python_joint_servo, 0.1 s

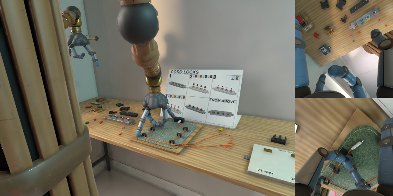R joints 11 3 -26 68 1 -71 130, 504 -135 18, 0 0 -100, -41 -91 0, 0, tips 0 -8 163, 137 0 166, 0 8 163, -133 0 167. L joints 8 9 4 106 -1 -115 78, 578 341 344, 0 0 -100, 0 -100 0, 195, tips 0 110 179, 144 0 159, 0 -110 179, 26 0 114. Torso joints 726. Base. Camera -325 -431 419, 89 36 -27, 36 -93 -8
right.servo_j([0.183, 0.046, -0.458, 1.190, 0.021, -1.233, 2.260])
right.gripper.move(0.000)
right.move_thumb(0.000, -0.008, 0.163)
right.move_index(0.137, 0.000, 0.166)
right.move_middle(0.000, 0.008, 0.163)
right.move_ring(-0.133, 0.000, 0.167)
left.servo_j([0.141, 0.163, 0.066, 1.851, -0.011, -2.012, 1.360])
left.gripper.move(0.195)
left.move_thumb(0.000, 0.110, 0.179)
left.move_index(0.144, 0.000, 0.159)
left.move_middle(0.000, -0.110, 0.179)
left.move_ring(0.026, 0.000, 0.114)
torso.move(0.726)
base.move(0.000, 0.000, 0.000)

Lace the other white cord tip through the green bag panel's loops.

right.servo_j([0.182, 0.052, -0.459, 1.185, 0.023, -1.232, 2.261])
right.move_thumb(0.000, -0.007, 0.162)
right.move_index(0.139, 0.000, 0.164)
right.move_middle(0.000, 0.005, 0.160)
right.move_ring(-0.132, 0.000, 0.167)
left.move_index(0.146, 0.000, 0.158)
